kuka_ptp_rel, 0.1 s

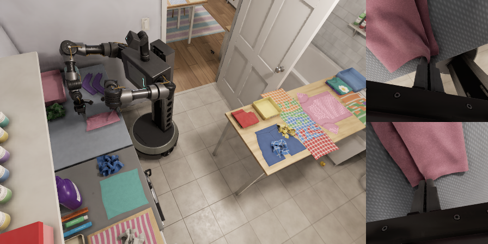R joints 112 18 -135 100 -31 11 -160, 563 -112 876, 11 30 -95, 44 84 32, 2. L joints 108 -9 -110 119 -62 5 159, 342 -19 875, 0 1 -100, -84 -54 0, 2. Torso joints 680. Base. Camera 761 973 2238, -45 -34 -83, -71 70 9

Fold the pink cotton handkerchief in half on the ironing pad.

R: PTP_REL {A1 -1.21, A2 1.23, A3 1.08, A4 0.12, A5 -0.69, A6 -0.81, A7 -1.43}
R: GRIP(2.4)
L: PTP_REL {A1 -0.41, A2 -0.78, A3 -0.25, A4 -0.35, A5 -0.07, A6 -0.74, A7 0.96}
L: GRIP(2.9)
